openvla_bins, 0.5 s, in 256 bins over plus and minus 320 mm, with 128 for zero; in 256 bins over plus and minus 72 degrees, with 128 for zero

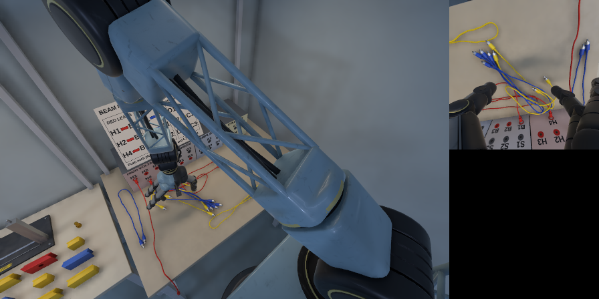R -203 189 893, 0 66 75, -93 27 -24, 111, tips 0 -69 176, 30 125 156, 0 66 178, -30 125 157. Camera 952, 0 -67 -75

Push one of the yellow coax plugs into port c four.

117 129 130 134 144 164 144 128 133 128 128 128 128 128 122 128 128 128 128
